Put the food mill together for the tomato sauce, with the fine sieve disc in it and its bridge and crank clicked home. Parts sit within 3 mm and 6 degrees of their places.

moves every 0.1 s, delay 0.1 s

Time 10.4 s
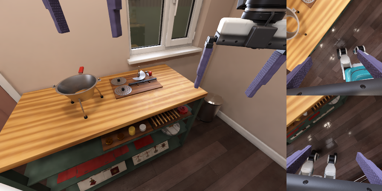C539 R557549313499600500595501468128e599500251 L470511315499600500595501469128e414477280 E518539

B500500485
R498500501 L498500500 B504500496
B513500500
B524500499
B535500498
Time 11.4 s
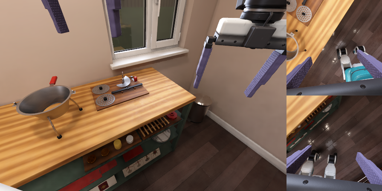C539 R557549313500600500595500468128e599500256 L470511315500600500595501469128e414477282 E518539

B565500495
B563500496
B559500496
B553500496
B545500497
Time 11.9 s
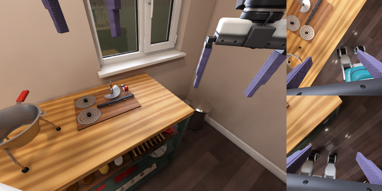C539 R557549313500600500595500468128e598500252 L470511315500600500595501469128e412477278 E518539

B535500498
B525500498
B514500499
hold
B499500505
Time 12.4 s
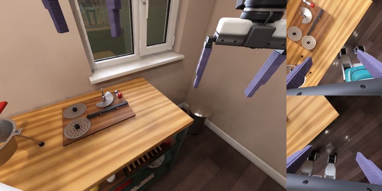C539 R557549313500600499595500468128e598500252 L470511315499600500595501469128e412477278 E518539

B499500511
B500500518
B501500523
B501500529
R499499500 B500500535
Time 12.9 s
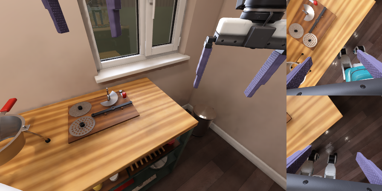C539 R557549313500600500595500468128e598500253 L470511315499600500595501469128e412477278 E518539

L499500500 B500500541
B500500546
L499500500 B500500551
B500500556
R499500500 B500500560
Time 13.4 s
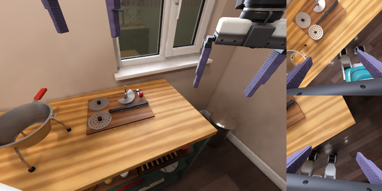C539 R557548313500600500595500468128e597500255 L470511315500600500595501469128e410477276 E518539

B500500564
B500500568
B500500572
B500500575
B500500578
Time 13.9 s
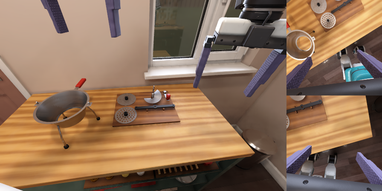C539 R557548313500600500595500468128e597500253 L470511315500600500595500469128e412477278 E518539

B500500580
L499500500 B500500582
B500500583
B500500584
B500500585
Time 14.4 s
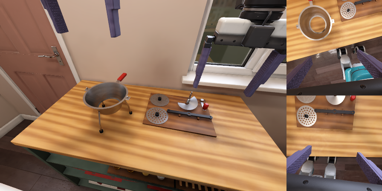C539 R557548313500600500595500468128e598500253 L469511315500600500595500469128e412477278 E518539

B500500585
B500500584
B500500583
R500500500 B500500582
B500500581
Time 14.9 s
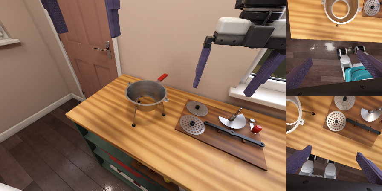C539 R557548313500600500595500468128e598500253 L469511315500600500595500469128e412477278 E518539

B500500578
B500500576
B500500573
B500500569
B500500565
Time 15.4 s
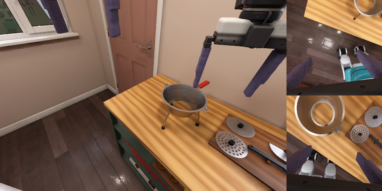C539 R557548313500600500595500468128e597500253 L469511315500600500595500469128e412477278 E518539

B500500562
B500500557
L501500500 B500500552
B500500547
B500500542
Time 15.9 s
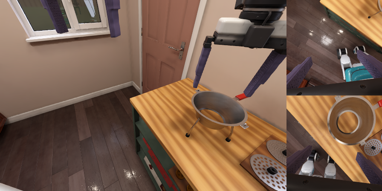C539 R557548313500600500595500468128e597500255 L470511315500600500595500469128e411477277 E518539

R501500500 B500500537
B500500531
B500500525
B500500519
R501500499 L501500500 B500500513
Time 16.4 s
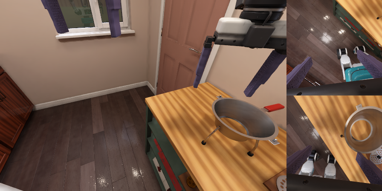C539 R557548313500600500595500468128e598500253 L470511315500600500595500469128e412477278 E518539

B500500507
hold
hold
hold
hold
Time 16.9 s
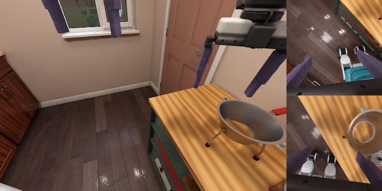C539 R557548313500600500595500468128e598500253 L470511315500600500595501469128e412477278 E518539

E498500
E484499
E458497
E426495
E395492
E371491
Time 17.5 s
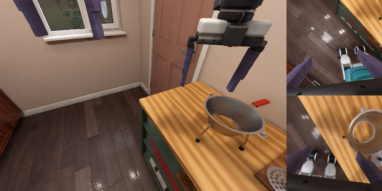C538 R543549320500600500598500483128e593500267 L457511309499600500599501483128e405477265 E510539

E356490
E354490
E364490
E386492
E417494
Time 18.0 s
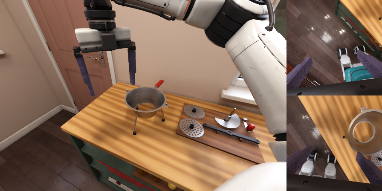C535 R467550325500600500584500554128e539502318 L410513258499600500584501554128e402479191 E467536

E452496
hold
hold
hold
hold
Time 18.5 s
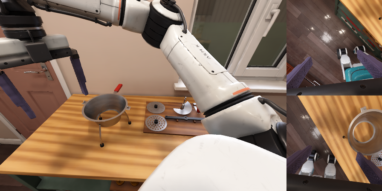C534 R439551311500600500565500576128e510502326 L404513231500600500565501576128e416479164 E450534

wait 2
R508505509500505500496
R517510519500510500489
R527514527500514500500
R533516532500517500482
R535517534500518500500
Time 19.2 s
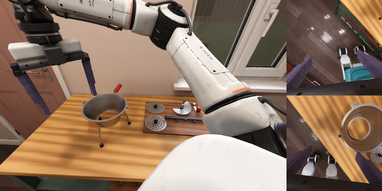C534 R446554318500600500575500566117e518505331 L404513231500600500565500576128e416479164 E450534

R535518535500519500494e539510514
R535518536500519499500e538510511
R535518536500519499493e536513509
R535520536500518499500e535515507
R535519536500518500493e533515505
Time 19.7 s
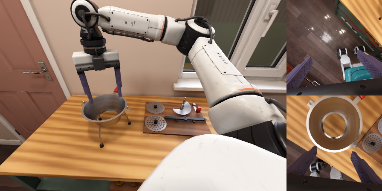C534 R465565337500600500593500536097e539512338 L404514231500600500565500576128e416480164 E450534

R534519535500519500500e531515503
R534520534500519499493e529515501
R533521533500519499500
R532522534500519500493
R532523534501518500500
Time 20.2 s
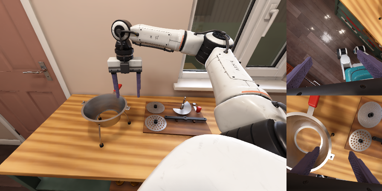C534 R484575356500600499600500501083e556520339 L404513231500600500565500576128e416479164 E450534

R533524534501518500494
R533525533500519499500
R532526532500519499493
R532527533501518500500
R533528534501518500493e512508497
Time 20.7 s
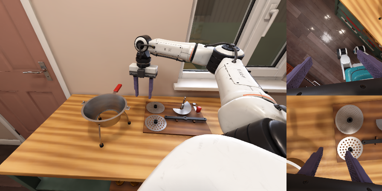C534 R502589374500600499594500466063e567528338 L404513231500600500565500576128e416479164 E450534

R531528533501519500500e507505498
R527529531501518500496
R524533527500515500500
R520537521500512500500
R511534512501507500500
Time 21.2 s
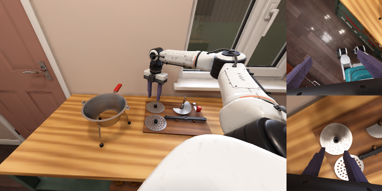C534 R518605391499600499578500437052e570532338 L404513231500600500565500576128e416479164 E450534

R503526505
R500513502
R500504501
hold
hold
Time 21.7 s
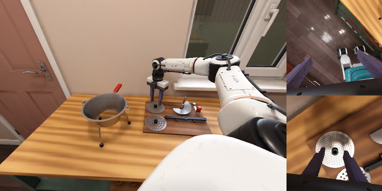C534 R521616395499600500574500432052e569535339 L404513231499600500565501576128e416479164 E450534

R499507498500500500491
R499513497500500500485
R500515498
R500512498
R500507499
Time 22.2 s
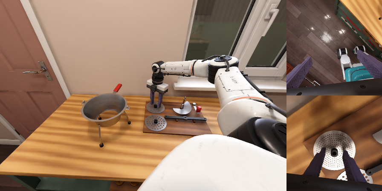C534 R521622394500600500574500432038e569536339 L404513231500600500565501576128e416479164 E450534

hold
hold
R500499500500500500463
hold
R500500500
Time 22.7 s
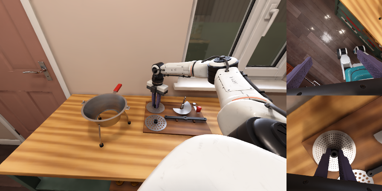C534 R521623394499600500574500432021e568537339 L404513231500600500565501576128e416479164 E450534

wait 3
R498486499500501500500
R495471496500503500500
R486460490500509500500
R478455485500514500500
R473453482500516500500e494484501
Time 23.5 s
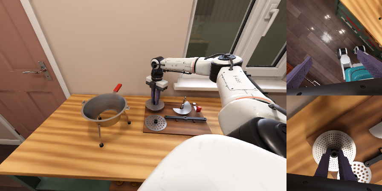C534 R518612392499600500569501428021e570535338 L404513231499600500565501576128e416479164 E450534

R472453481499516500500e489482502
R472454481499516500500
R472455481500516500500
R469457480500517500500
R466461479499517500500
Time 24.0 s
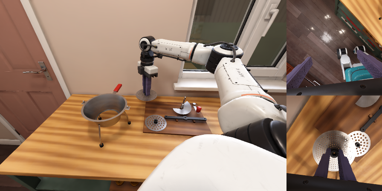C534 R501584381499600501541501409021e563524339 L404513231500600500565501576128e416479164 E450534

R461468477499516500500
R456476474500516500500
R454486472500516500500e468483500
R453494470500517500500e467485498
R453499470500517501500e466489497
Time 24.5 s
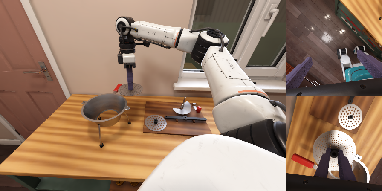C534 R478572367500600500511500401021e545516339 L404514231499600500565501576128e416480164 E450534

R453503470500516501500e465493497
R455509471500515501500e465496496
R460515474500513501500e467499496
R475520484500508501500
R491522494
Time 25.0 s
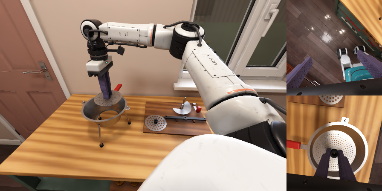C534 R456575353500600501485501401021e530513338 L404513231499600500565501576128e416479164 E450534

R500515500
R501505501
hold
hold
R500513500
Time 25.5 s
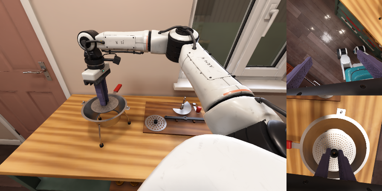C534 R454581352499600501483500402021e529516338 L404514231500600500565501576128e416479164 E450534

R499527500
R499536499
R500536499
R500532500
R500526500
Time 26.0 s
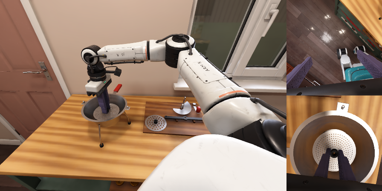C534 R453595351499600501483501401021e528522340 L404514231500600500565501576128e416479164 E450534

R500518500
R500511499
R500505500
hold
hold
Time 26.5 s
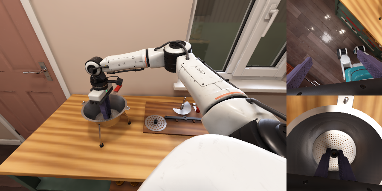C534 R453604351499600501483501402021e527525341 L404513231499600500565501576128e416479164 E450534

R500500500
hold
hold
hold
R500501500500500500523
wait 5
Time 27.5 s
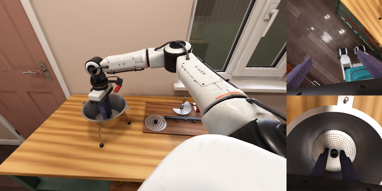C534 R453604351499600501483501402042e528525341 L404513231500600500565501576128e416479164 E450534

hold
hold
R501488501
R503475503
R513464505
R524458508
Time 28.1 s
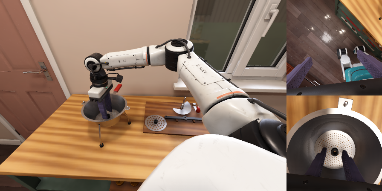C534 R454599352499600501483501402044e529523340 L404513231500600500565501576128e416479164 E450534

R532457510500499500500
R536461512501499500503
R538466513
R541472513500499499500
R546481515500499499500e537500496
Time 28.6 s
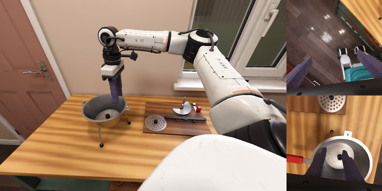C534 R473576358498600502484502401044e549518340 L404514231500600500565500576128e416479164 E450534

R550489516500499500497e541505495
R552497516500499500500
R551504516
R550509516501499499500
R549511516
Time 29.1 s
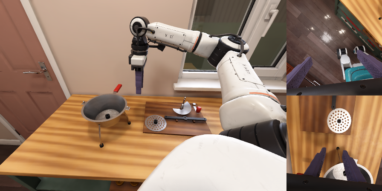C534 R498572366497600502486502401047e568523337 L404514231500600500565500576128e416479164 E450534

R549513516501499500500
R550514516
R551513516
R551513517501499500500
R550513517501499500503
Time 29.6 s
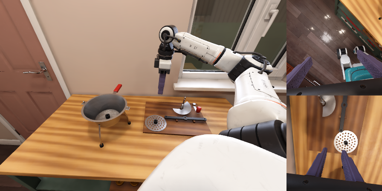C534 R525579374497600504487503401041e585535330 L404514231500600500565500576128e416479164 E450534

R550513516
R549513516501499499500
R548514516501499500494e513517487
R547515516e510516489
R543517514
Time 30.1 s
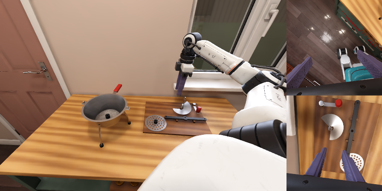C534 R552586383495600505489504401044e596545322 L404513231500600500565500576128e416479164 E450534

R527520510501499499500
R511520505
R502512502
R500504500
hold
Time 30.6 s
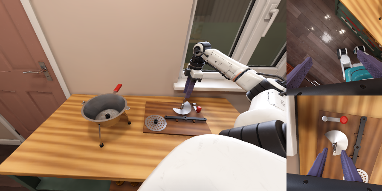C534 R565595387496600505490505401038e599548318 L404513231500600500565501576128e416479164 E450534

hold
R499508500500500500496
R498517500500500500490
R499523500
R499524500500499500495
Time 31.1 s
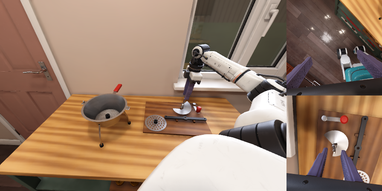C534 R565600387496600506490505401028e599549317 L404513231500600500565501576128e416479164 E450534

R499521501e501505498
R499516502
R500508501
R500502500
R500500500
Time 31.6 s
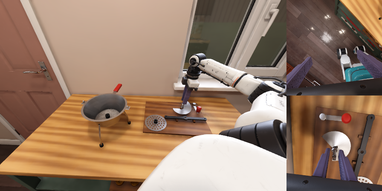C534 R564608388496600505491505401024e600550317 L404513231500600500565501576128e416479164 E450534

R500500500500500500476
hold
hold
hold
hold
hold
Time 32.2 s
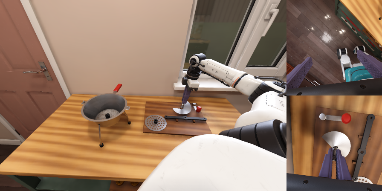C534 R564608388496600505491505401009e600550317 L404513231500600500565501576128e416479164 E450534

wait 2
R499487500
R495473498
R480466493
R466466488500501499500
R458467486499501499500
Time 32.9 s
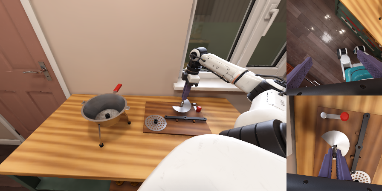C534 R561599386496600506491505401011e599548318 L404513231499600500565501576128e416479164 E450534

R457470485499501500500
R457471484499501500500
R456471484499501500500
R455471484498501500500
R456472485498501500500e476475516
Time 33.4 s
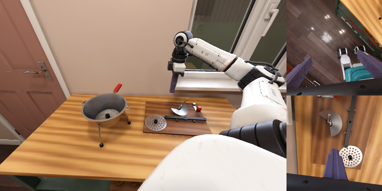C534 R535580378497600505489504401000e588537328 L404513231499600500565501576128e416479164 E450534

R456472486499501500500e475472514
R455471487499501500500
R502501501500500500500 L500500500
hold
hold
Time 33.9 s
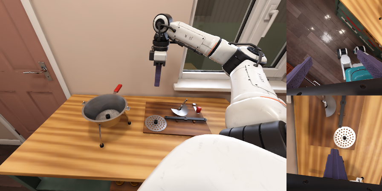C534 R520571373499600504487504401000e581530333 L404514231500600500565500576128e416479164 E450534

hold
hold
R510503503500500501514
R523507506501500502513
R534508510501500503500
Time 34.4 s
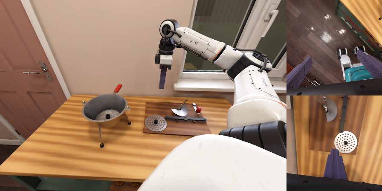C534 R526575375497600504488503401000e586535330 L404514231500600500565500576128e416479164 E450534

R541509512501499503520
R544512514501499503500
R544515514501500503517
R543517513501500503500
R543519512502500503517
